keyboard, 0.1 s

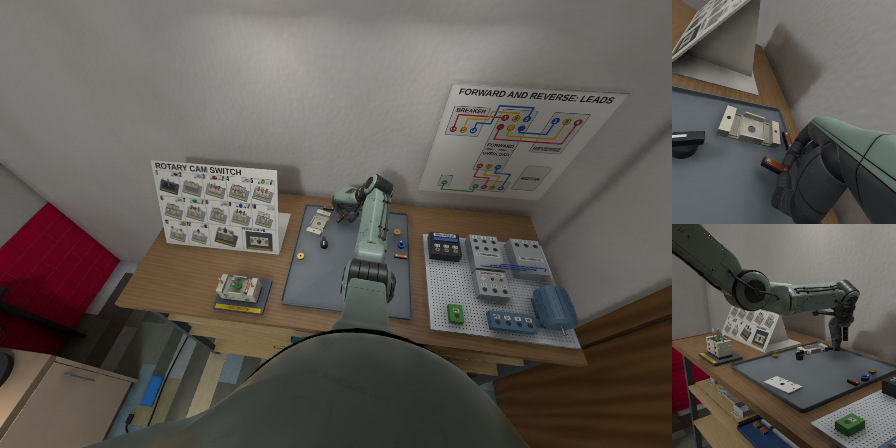R 33 821 670, 0 100 0, -67 0 74, 0, tips 22 43 128, 24 70 130, 8 53 78, -14 50 69. Base. Camera 833, 0 79 61, 100 0 0

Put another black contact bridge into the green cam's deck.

> a2 r4 s3
